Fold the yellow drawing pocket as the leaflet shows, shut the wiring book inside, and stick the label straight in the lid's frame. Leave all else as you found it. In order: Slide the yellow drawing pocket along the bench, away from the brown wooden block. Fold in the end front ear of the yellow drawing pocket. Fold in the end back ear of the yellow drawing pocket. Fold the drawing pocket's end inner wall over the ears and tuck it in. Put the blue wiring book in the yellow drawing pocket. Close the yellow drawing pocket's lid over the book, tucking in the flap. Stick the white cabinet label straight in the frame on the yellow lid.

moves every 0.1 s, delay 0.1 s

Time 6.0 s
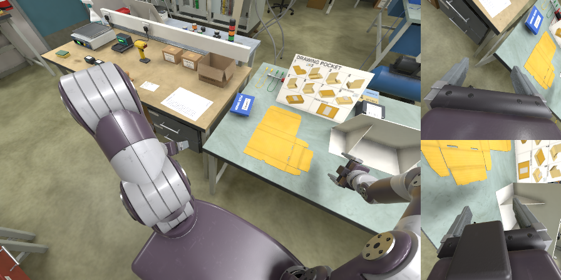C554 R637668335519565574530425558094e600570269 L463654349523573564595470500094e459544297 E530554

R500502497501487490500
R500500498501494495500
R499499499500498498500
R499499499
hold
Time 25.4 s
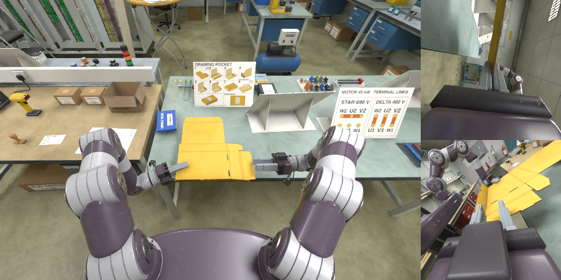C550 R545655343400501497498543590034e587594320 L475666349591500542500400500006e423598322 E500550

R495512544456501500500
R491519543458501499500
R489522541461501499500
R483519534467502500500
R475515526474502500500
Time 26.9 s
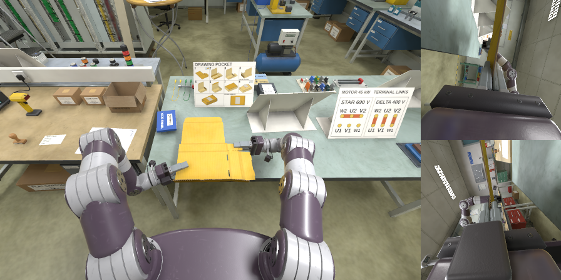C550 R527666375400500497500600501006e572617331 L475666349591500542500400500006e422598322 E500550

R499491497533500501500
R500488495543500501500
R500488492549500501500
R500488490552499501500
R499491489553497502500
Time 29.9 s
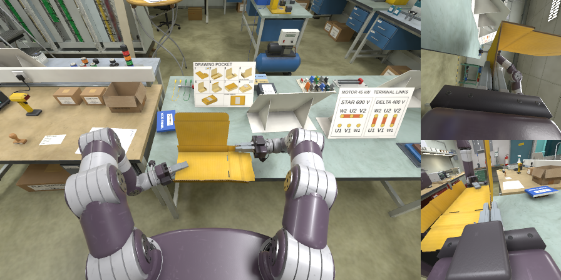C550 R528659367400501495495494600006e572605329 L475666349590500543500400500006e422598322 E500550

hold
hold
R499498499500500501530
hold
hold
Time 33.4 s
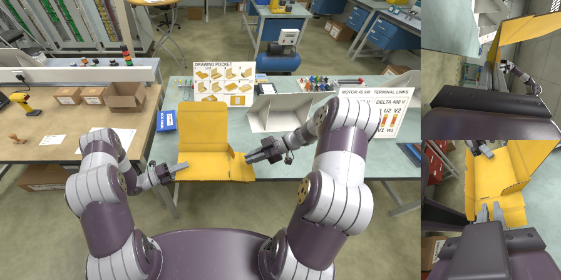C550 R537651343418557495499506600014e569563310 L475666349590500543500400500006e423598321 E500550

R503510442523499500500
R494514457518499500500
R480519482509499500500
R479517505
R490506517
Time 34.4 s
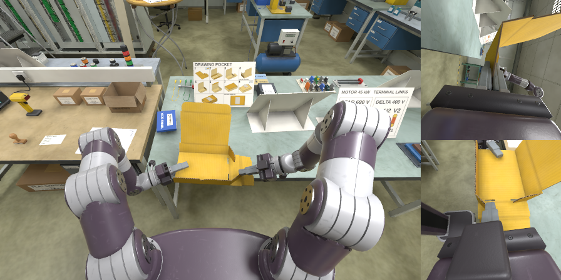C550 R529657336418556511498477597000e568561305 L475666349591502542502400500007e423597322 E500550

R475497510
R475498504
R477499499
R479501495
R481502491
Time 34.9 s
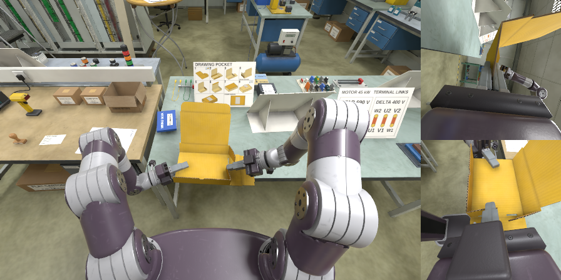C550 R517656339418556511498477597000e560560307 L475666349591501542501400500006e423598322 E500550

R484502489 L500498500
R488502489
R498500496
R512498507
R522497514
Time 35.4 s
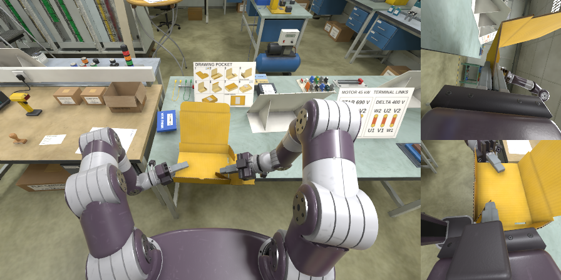C550 R512657336418555512498477597000e556560306 L475666349591501543501400500006e423598322 E500550

R526497513
R520497508
R510498503
R502499499
hold
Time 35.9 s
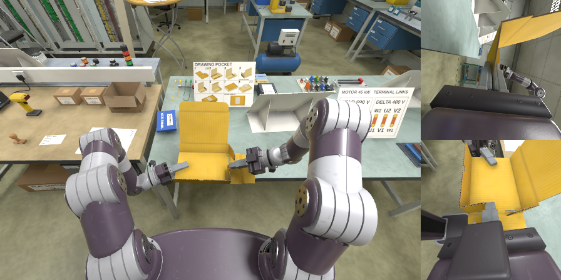C550 R520656341418555511498477597000e561561307 L475666349590500543500400500006e423598322 E500550

Re500496506
hold
hold
hold
R505497496487512506514
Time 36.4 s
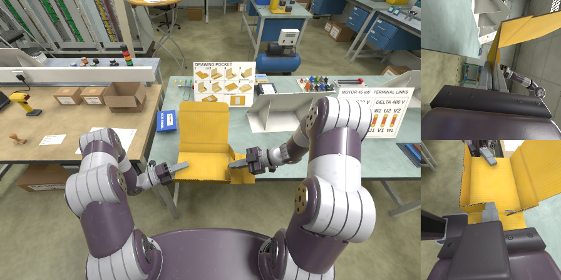C550 R521656341418556511498477597000e562561308 L475666349590500543500400500006e423598322 E500550

R510494494474523513511
R513493494469527516500 L500499500
R513493497468527516503 L499499501500498500500
R512494503468525516500 L498499502500496500500
R511495508468523516509 L496500504500495500500
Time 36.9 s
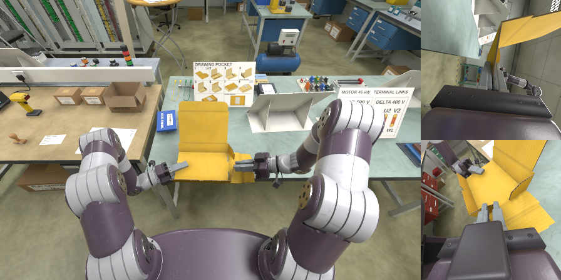C550 R526653340413544523537528589016e568562308 L475666350590500544500400500006e422598322 E500550

R511495514468521515500 L495500506500493499500
R511495518468520513505 L494499507500492499500
R511496521467519512500 L494499507500491500500
R512497522468519513503 L494499507500491500500
R515503520473520517500 L494500507501491500500
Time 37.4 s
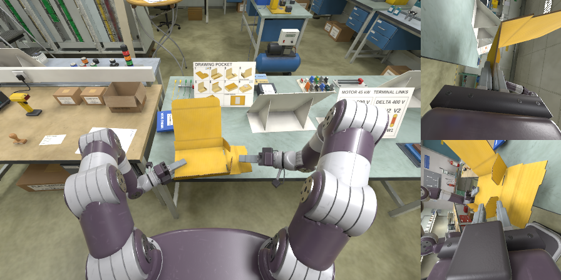C550 R532651349413539531549578538030e573564310 L472667353583500556500400501006e423598321 E500550

R520511517479522522500 L495500507501491500500
R526520511488523527500 L496500506500492500500
R528526506496524529500 L497499505500494500500
R519527505500522526500 L498499503500496500500
R505524508501518520500 L499499501500497499500
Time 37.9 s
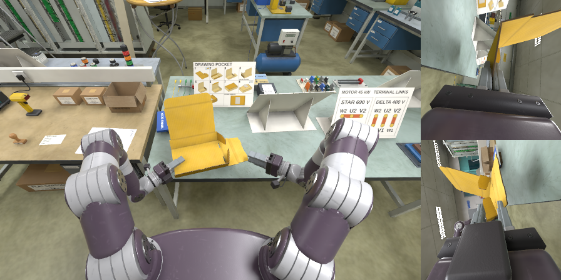C550 R543660356418511556514599500030e585582315 L469667357574500567500400500006e423598321 E500550

R487518513501511511500
R476511516 L498500500501500500500
R478505513
R487501507500501500470 L499499499
R495499502
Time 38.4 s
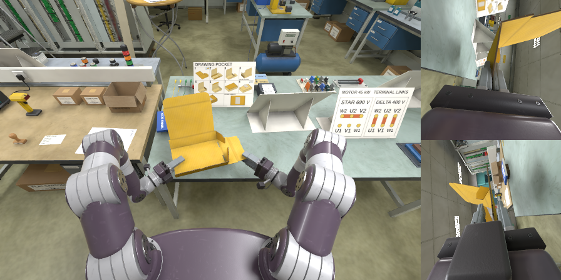C550 R537667363425500566500600500030e581599322 L469667358573500568500400500006e425599321 E500550

hold
hold
R499499499501500498500
R499497499503500489500
R498494498506500479500
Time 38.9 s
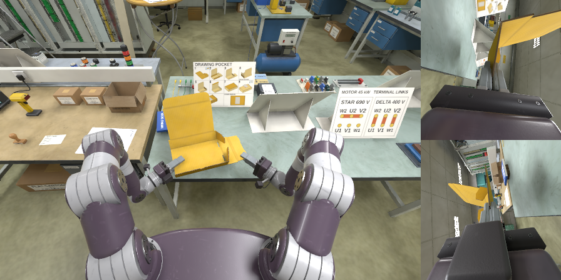C550 R536667364425501567502600501002e579599323 L469667357573500568500400500006e424599321 E500550

R497491498509500468500
R496490498512500458500
R494490498514500451500
R492490498515500448500
R490492497515500447500
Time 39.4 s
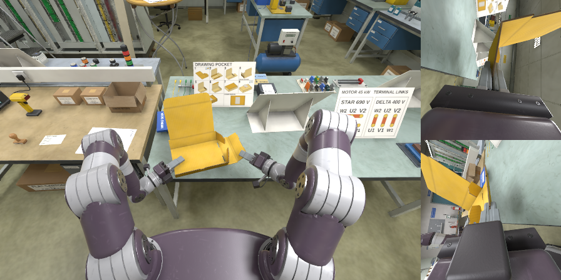C550 R534663363439535571565573519002e571577317 L469667357573501568501400500006e424599321 E500550

R489494497514500448500
R488496497514500448500
R488498496514500449500
R489501495514500451500
R490503495513500454500
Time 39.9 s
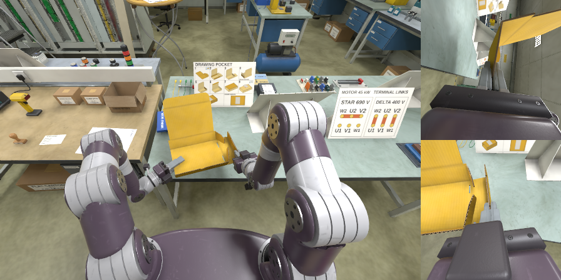C550 R529661362484552584595483528002e542562308 L469667357574501567501400500006e424598321 E500550

R492504496511501459500
R493503497510501466500
R496502497506500479500
R499500498501500495500
R504495499496500513500
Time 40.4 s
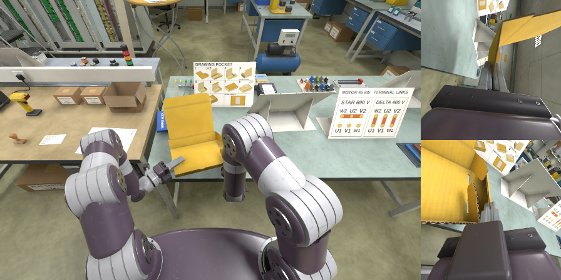C550 R526662361510538592570431520002e520572307 L469667357574501567501400500006e424598321 E500550

R506489500492501526500
R504483500491501529500
R500480499493500523500
R491478497499500507500
R482479495504500491500
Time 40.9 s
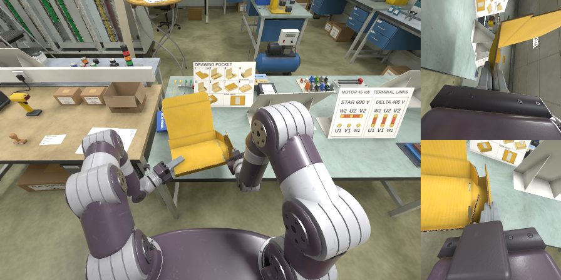C550 R527655361494550586590465527002e532559302 L469667358573499569499400500006e424599322 E500550

R474483494507500479500
R473489493508499472500
R475494493509499472500
R480498493508500475500
R485500495506500480500
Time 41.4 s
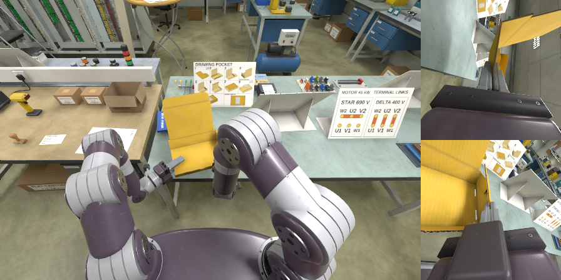C550 R516649357513537592567428519002e517559296 L469667358572500569500400500006e425599322 E500550

R492500497504499489500
R505498501498499511500
R518496505491499532500
R528499507488500544500
R529502506488501544528
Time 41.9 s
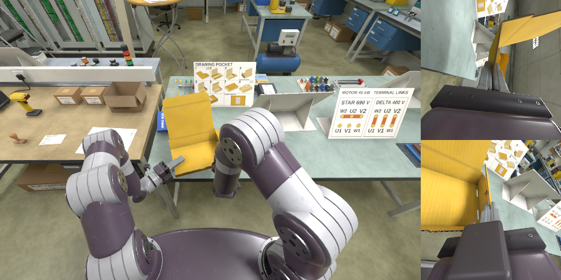C550 R516649358509540591572434522002e519558295 L469667358572500569500400500006e425599322 E500550

R518502503492501528500
R506500500497501510500
hold
Re497497510
Re497497510
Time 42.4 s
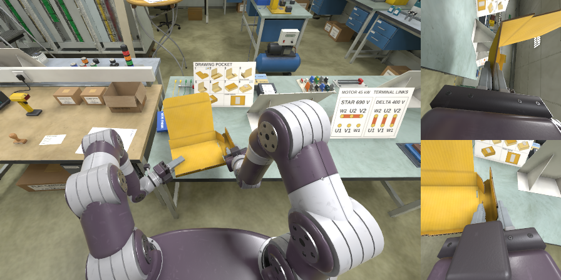C550 R523650360490551586592472527030e534553296 L469667358573500568500400500006e425599322 E500550

Re498498509
hold
L501498499500499499500
Re498498504
hold
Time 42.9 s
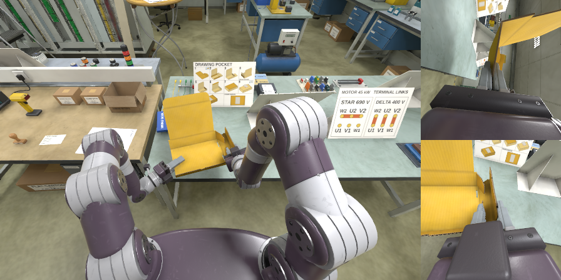C550 R523650360491551586592472527030e533553297 L469667358573500569500400500006e424599322 E500550

hold
hold
hold
R501499499
L501498499
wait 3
R503488480
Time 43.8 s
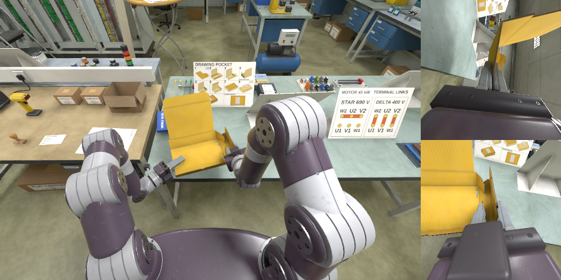C550 R523650360491551586592472527030e533553298 L469667358573500569500400500006e425598322 E500550

R506480463499499502496
R509486466495498511500
R511500483490498521492
R513512497484497530500e539503503
R515519503481495537494
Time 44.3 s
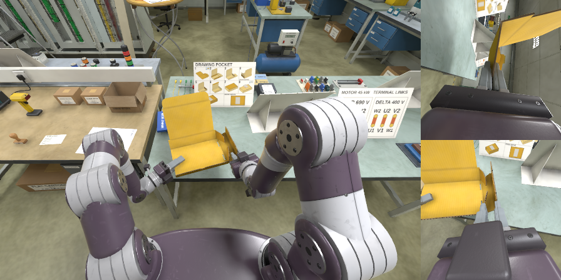C550 R526645349481554582595488530019e540546289 L469667358573500569500400500006e425599323 E500550

R517521503479495540500
R517519502479495541495
R518518502478494542500
R519517502479494542494
R519517504479494542500
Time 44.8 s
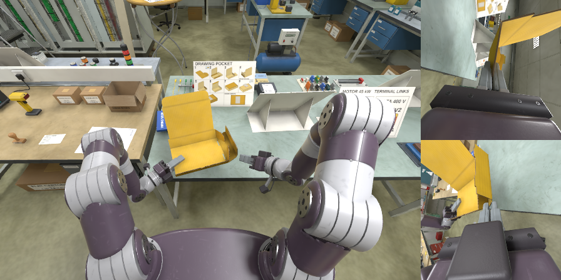C550 R534654350436550558573562528006e567557305 L469665358573500569500400500006e425597321 E500550

R515516508479493541500
R501515519482490534500
R485513532487486527500
R474511540491485521500
R472510540493485517500
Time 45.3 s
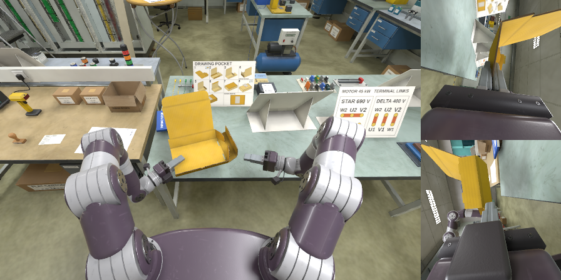C550 R537662357408517535521597508000e581589322 L469665358572500569500400500006e424597321 E500550

R481506526496491510500
R492502509498497504500
hold
hold
hold
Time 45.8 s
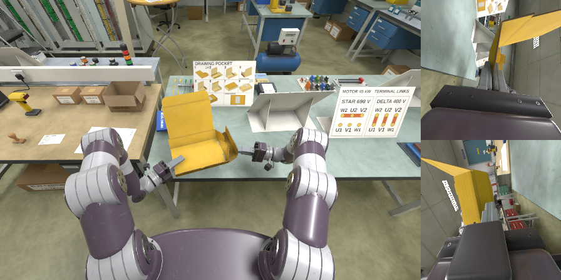C550 R529665370401500516500600500000e575605329 L469665357573500569500400500006e424597321 E500550

L500500500500501500500
R499499501
L500499499
R499499500
hold
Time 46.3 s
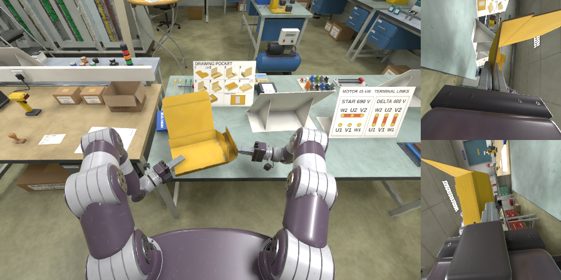C550 R529665370401500517500600500000e575605329 L469666357573500568500400500006e424597321 E500550

hold
R487494502501498501500
R476490504501497502500
R478490503500497501500
R488493499
R493496497
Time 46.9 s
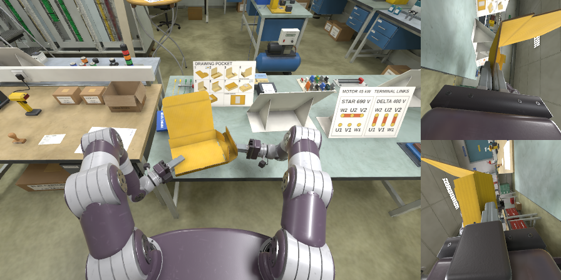C550 R522663372401499513499600500000e570604331 L469666357573500568500400500006e425597321 E500550

R492498496
R491500496 L502502499500499500500
R492504497500499500500 L503506498
R495509498500498500500 L504510497501497499500
R497514499500497499530 L505514496501497499500
